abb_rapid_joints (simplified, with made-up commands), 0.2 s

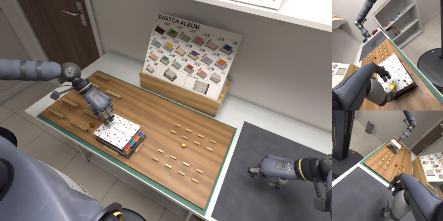R joints 69 74 -80 77 125 -79 -94, 465 -434 114, 0 0 -100, 0 100 0, 17, tips 17 24 107, 17 69 107, 6 43 74, -10 40 66, -21 39 60. L joints 77 71 -95 115 114 -51 -61, 406 215 112, 0 -6 -100, -1 100 -6, 33, tips 16 -23 124, 23 -71 125, 6 -71 125, -10 -40 66, -21 -39 59. Torso joints 707. Base. Camera 92 -241 748, 58 29 -76, 48 -87 3
T_ROB_R: MoveAbsJ [69.5,73.7,-80.5,77.2,124.5,-79.2,-94.2], v10, fine, tool0;
T_ROB_R: g_MoveTo 17.2;
T_ROB_R: Set_thumb [16.7,23.9,106.6];
T_ROB_R: Set_index [17.1,69.1,107.4];
T_ROB_R: Set_middle [6.4,43.2,74.0];
T_ROB_R: Set_ring [-9.8,40.2,66.1];
T_ROB_R: Set_little [-21.5,39.1,59.5];
T_ROB_L: MoveAbsJ [77.2,71.0,-94.9,114.7,114.1,-50.8,-60.6], v10, fine, tool0;
T_ROB_L: g_MoveTo 33.1;
T_ROB_L: Set_thumb [15.5,-22.9,124.1];
T_ROB_L: Set_index [23.5,-71.1,125.2];
T_ROB_L: Set_middle [6.3,-71.1,124.7];
T_ROB_L: Set_ring [-9.8,-40.2,66.0];
T_ROB_L: Set_little [-21.1,-38.8,59.3];
Set_torso [706.5];
Set_base [0.0,0.0,0.0];

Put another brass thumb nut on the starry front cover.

T_ROB_R: MoveAbsJ [69.5,73.7,-80.5,77.4,124.5,-79.2,-94.1], v10, fine, tool0;
T_ROB_R: g_MoveTo 17.4;
T_ROB_R: Set_thumb [16.6,23.3,106.6];
T_ROB_R: Set_middle [6.4,43.4,73.5];
T_ROB_R: Set_ring [-9.8,40.2,65.5];
T_ROB_R: Set_little [-21.1,39.2,58.8];
T_ROB_L: MoveAbsJ [77.2,75.4,-94.3,116.4,113.9,-50.5,-59.8], v150, fine, tool0;
T_ROB_L: g_MoveTo 41.1;
T_ROB_L: Set_thumb [14.7,-18.7,124.1];
T_ROB_L: Set_index [23.5,-75.0,125.1];
T_ROB_L: Set_middle [6.3,-75.0,124.7];
T_ROB_L: Set_ring [-9.8,-40.0,65.7];
T_ROB_L: Set_little [-20.9,-38.8,59.3];
Set_base [0.1,0.0,0.0];
